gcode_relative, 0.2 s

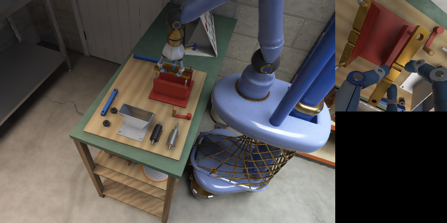R 422 107 194, 0 -4 -100, -6 100 -4, 33, tips 0 -11 148, 26 17 148, -26 17 147. Base. Camera 196 891 938, 17 -59 -79, -93 -35 6

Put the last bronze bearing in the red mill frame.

G91 G1 X0.7 Y0.1 Z-3.7 A-0.1 B0.5 C0.2 S18.1
